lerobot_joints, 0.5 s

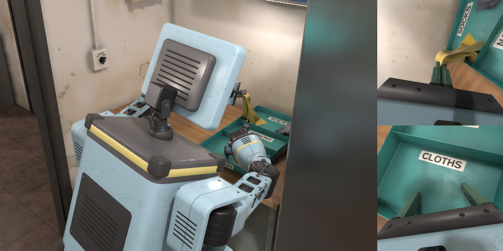R joints 96 -12 -85 48 -124 51 28, 640 174 24, 50 38 -78, 62 -78 2, 100. L joints 112 30 -95 46 -133 33 -38, 839 364 196, 90 15 -42, -41 -6 -91, 2. Torso joints 454. Base. Camera -509 -783 969, 59 66 -47, 75 -66 0
{"right_j1.pos": 96.4, "right_j2.pos": -11.8, "right_j3.pos": -85.4, "right_j4.pos": 48.0, "right_j5.pos": -123.5, "right_j6.pos": 50.9, "right_j7.pos": 27.7, "right_grip.pos": 91, "left_j1.pos": 111.7, "left_j2.pos": 29.8, "left_j3.pos": -94.6, "left_j4.pos": 46.5, "left_j5.pos": -132.8, "left_j6.pos": 33.3, "left_j7.pos": -38.1, "left_grip.pos": 2, "t1.pos": 453.7, "forward.pos": 0.0, "left.pos": 0.0, "turn_left.pos": 0.0}

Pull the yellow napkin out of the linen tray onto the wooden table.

{"right_j1.pos": 95.2, "right_j2.pos": -12.6, "right_j3.pos": -85.1, "right_j4.pos": 44.9, "right_j5.pos": -122.0, "right_j6.pos": 49.7, "right_j7.pos": 25.4, "right_grip.pos": 91, "left_j1.pos": 112.3, "left_j2.pos": 30.0, "left_j3.pos": -94.2, "left_j4.pos": 46.9, "left_j5.pos": -132.4, "left_j6.pos": 33.2, "left_j7.pos": -38.3, "left_grip.pos": 0, "t1.pos": 453.1, "forward.pos": -0.1, "left.pos": -0.2, "turn_left.pos": 0.0}
